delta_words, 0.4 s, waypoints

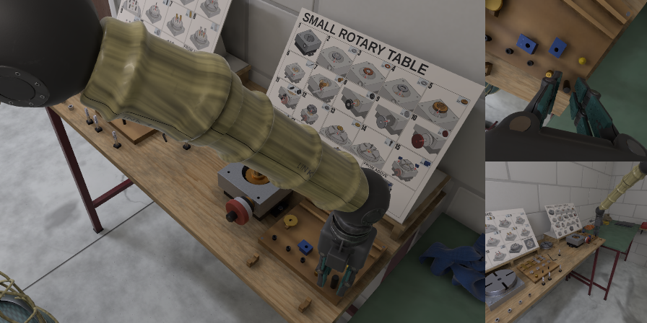R 174 735 423, 0 100 0, 87 0 -50, 26. Base. Camera 1650, 0 71 70, 100 0 0

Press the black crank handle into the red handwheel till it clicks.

R right 0 close 26 B500500499
